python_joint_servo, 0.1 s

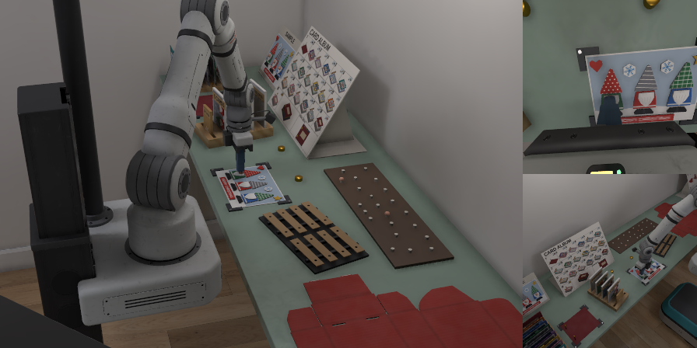R joints -57 42 105 0 32 58, 348 444 27, 1 1 -100, 0 -100 -1, 0. Torso joints 481. Base. Camera -108 -1360 1035, 24 84 -48, 96 -28 0
arm.servo_j([-0.998, 0.739, 1.836, -0.008, 0.558, 1.008])
arm.gripper.move(0.000)
torso.move(0.481)
base.move(0.000, 0.000, 0.000)

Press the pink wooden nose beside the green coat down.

arm.servo_j([-0.998, 0.745, 1.835, -0.007, 0.553, 1.008])
